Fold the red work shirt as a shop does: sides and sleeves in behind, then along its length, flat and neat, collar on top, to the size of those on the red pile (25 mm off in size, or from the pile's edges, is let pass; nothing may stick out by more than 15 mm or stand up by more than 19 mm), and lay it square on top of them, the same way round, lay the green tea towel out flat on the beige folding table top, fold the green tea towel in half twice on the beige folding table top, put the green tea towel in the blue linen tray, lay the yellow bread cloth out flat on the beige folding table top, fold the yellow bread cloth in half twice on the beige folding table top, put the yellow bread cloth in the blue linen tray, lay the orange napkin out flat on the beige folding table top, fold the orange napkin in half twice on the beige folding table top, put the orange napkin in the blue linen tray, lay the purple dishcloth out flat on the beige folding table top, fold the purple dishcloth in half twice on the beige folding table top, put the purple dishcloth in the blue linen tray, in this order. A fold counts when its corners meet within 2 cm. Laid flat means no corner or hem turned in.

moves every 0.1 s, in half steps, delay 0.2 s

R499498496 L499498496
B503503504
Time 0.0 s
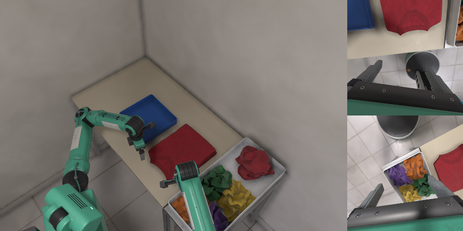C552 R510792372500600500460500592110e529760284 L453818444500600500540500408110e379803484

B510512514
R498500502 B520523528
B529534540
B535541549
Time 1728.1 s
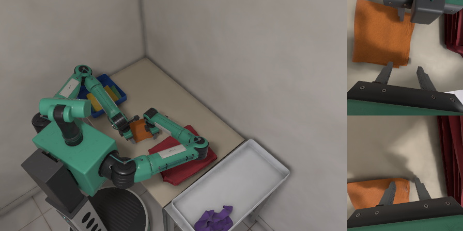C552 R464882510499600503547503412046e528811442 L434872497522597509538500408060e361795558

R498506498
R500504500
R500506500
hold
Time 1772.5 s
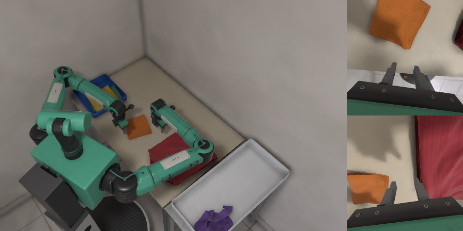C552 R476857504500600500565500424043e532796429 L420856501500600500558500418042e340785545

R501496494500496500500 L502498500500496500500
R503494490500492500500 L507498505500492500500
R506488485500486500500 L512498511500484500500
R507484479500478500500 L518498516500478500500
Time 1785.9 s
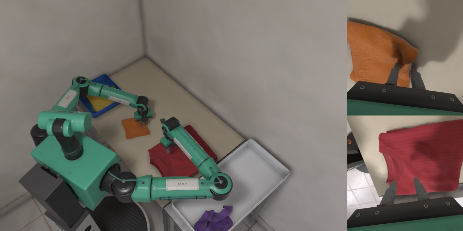C552 R494836456500600500577500564043e546786379 L448883531497600499594504533027e360802541

hold
L492510499498500502496
L490512497
hold
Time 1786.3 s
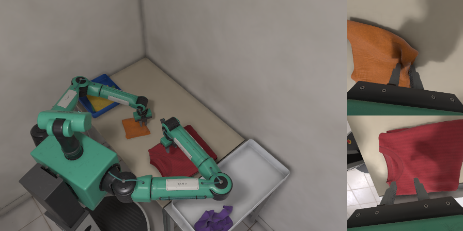C552 R494836456500600500577500564043e546786379 L447883531497600499594503533022e360802542

hold
hold
hold
L492510499
L492508499500500500503
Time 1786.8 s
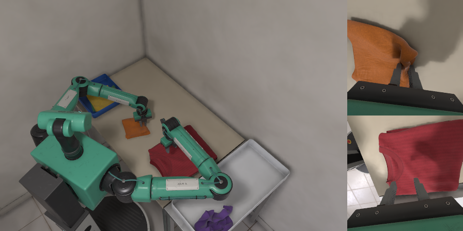C552 R494836456500600500577500564043e546786379 L447883531496600498594504533018e359802542

L494504499502500498500
L496502501501500496505
L500498500501500496500
L502496502502500498511
L506496503
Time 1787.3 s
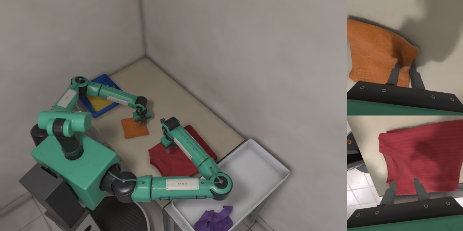C552 R494836456500600500577500564043e546786379 L446883531498600499594502533026e358802542

L508496503500502498508
L508496501
L506496501500500500503
L504498501
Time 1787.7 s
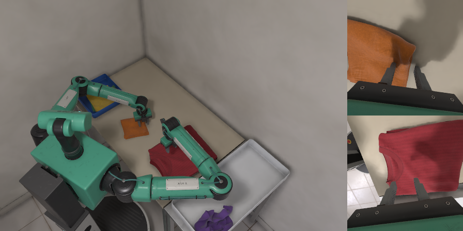C552 R494836456500600500577500564043e546786379 L448882531499600500595501532045e359802542

L502498502
hold
hold
hold
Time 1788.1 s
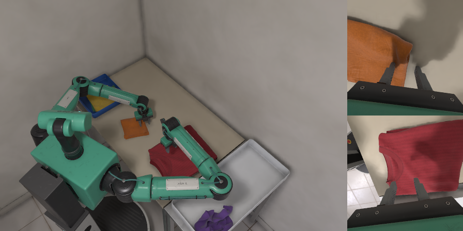C552 R494836456500600500577500564043e546785379 L449882532499600500595501532048e360802541

L498502498500500502503
L498506498499500506500
L498504498499500504496
L498502500498500502500
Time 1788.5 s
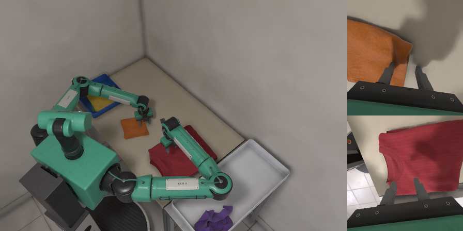C552 R494836456500600500577500564043e546786379 L449883532497600499595503532051e362802541

L498500500
hold
L498500498
hold
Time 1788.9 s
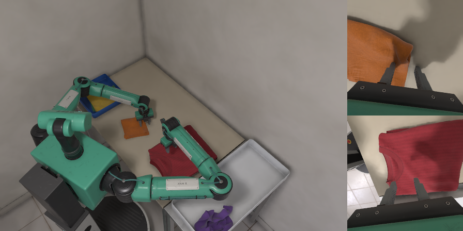C552 R494836456500600500577500564043e546786379 L449883532496600499594504532047e362802541

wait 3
L498506498
L498510498
L498512498
L498514498
hold
L498516498
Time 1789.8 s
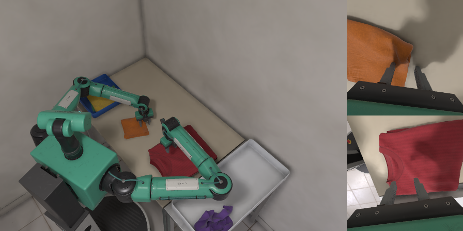C552 R494836456500600500577500564043e546785379 L449883532496600499595504532047e362802541

hold
hold
hold
L496514499
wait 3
L498510498500500500500
L496504499502500498500
L494498497501500496500
L492492497501500494500
L489490495
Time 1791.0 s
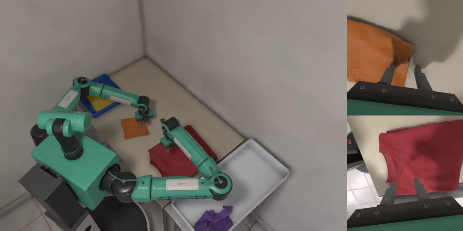C552 R494836456500600500577500564043e546786379 L449883532497600499595503532047e361802541

L489492495502500498500
hold
hold
L498498500
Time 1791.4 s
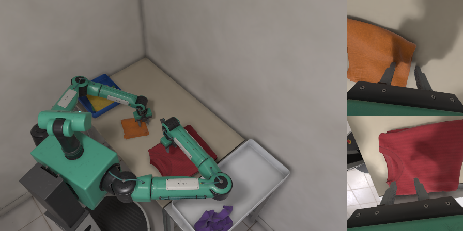C552 R494836456500600500577500564043e546786379 L448882531500600500595500532047e359802542

hold
hold
L498504498498500502500
L498510498497500506500
L498510498
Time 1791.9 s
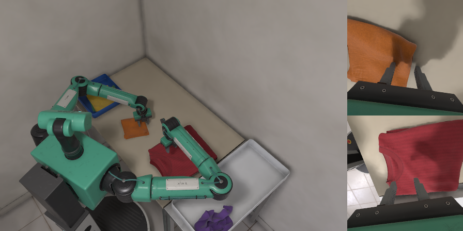C552 R494836456500600500577500564043e546785379 L448882531500600500595500532047e358801542

hold
hold
hold
L498508500
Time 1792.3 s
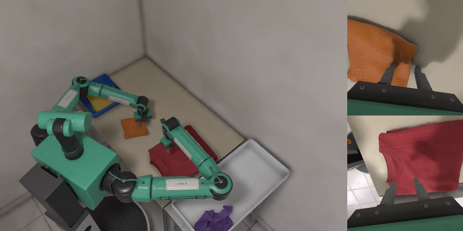C552 R494836456500600500577500564043e546785379 L447883531496600499595504532047e360802541

L498512500
hold
L498514500
hold
L496516499
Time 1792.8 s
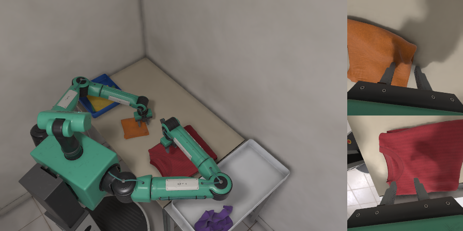C552 R494836456500600500577500564043e546785379 L448883531496600499595504532047e360802541

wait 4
L498514500
hold
hold
L496516499500500500497
hold
L494514499500498500497
L492516497
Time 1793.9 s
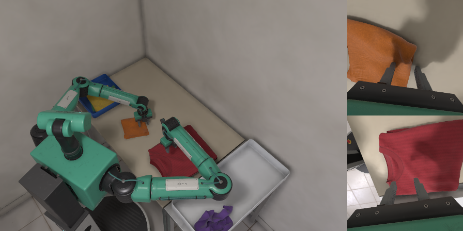C552 R494836456500600500577500564043e546786379 L448883531496600499595504532045e360802541

L492516497500500500497
L490516497
L492514497500500500497
L490516497
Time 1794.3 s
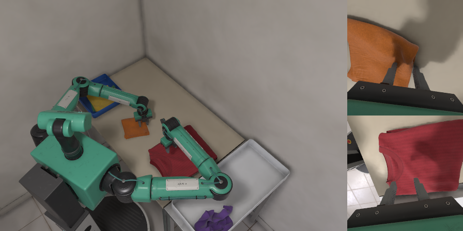C552 R494836456500600500577500564043e546786379 L447883531496600499594504533039e360802541

L492516497500500500497
L490516497
L492516497500500500497
L490516497
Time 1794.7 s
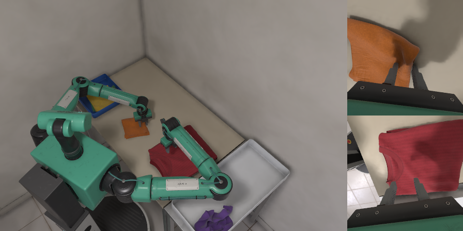C552 R494836456500600500577500564043e546786379 L447883531496600499594505533034e360802541

L490516497498500500496
hold
L490516499500500500497
L490516497500500502500
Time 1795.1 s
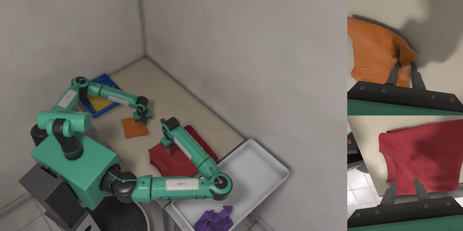C552 R494836456500600500577500564043e546786379 L446883530495600498594505533028e360802542

L490516497500500502496
hold
L490516499
hold
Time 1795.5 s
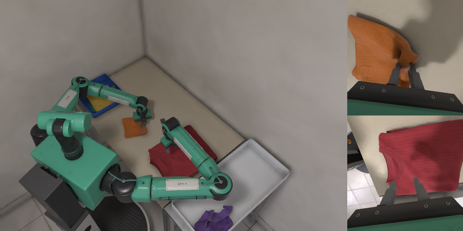C552 R494836456500600500577500564043e546786379 L445883530494600498594506533023e360802542

hold
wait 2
L492514499500500502497
L490514499499500504500
L490512499499500504496
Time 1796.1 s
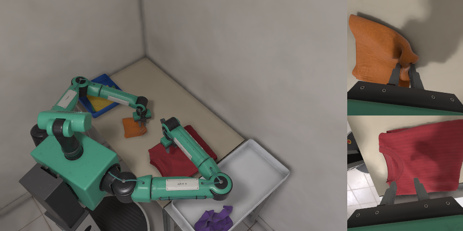C552 R494836456500600500577500564043e546786379 L445883530494600498594506533022e359802542

L488512498
L488512498499500504495
hold
L490512497499500504496
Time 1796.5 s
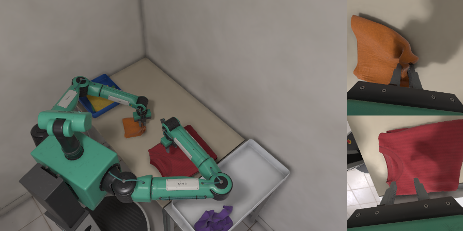C552 R494836456500600500577500564043e546786379 L444883530492600497594509533014e360802542

L488510498
L488510498500500502497
L488512498
L490512497500500500497
